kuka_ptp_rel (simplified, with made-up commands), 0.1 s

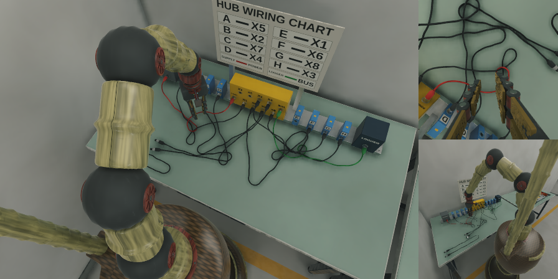R joints -19 18 36 89 -1 36 -24, 559 179 988, -1 -1 -100, -69 72 0, 28. Torso joints 339. Base. Camera 76 -202 1923, 37 27 -89, 44 -89 -9

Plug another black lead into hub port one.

PTP_REL {A1 -2.52, A2 -0.16, A3 0.70, A4 0.78, A5 0.07, A6 -1.26, A7 -3.01}
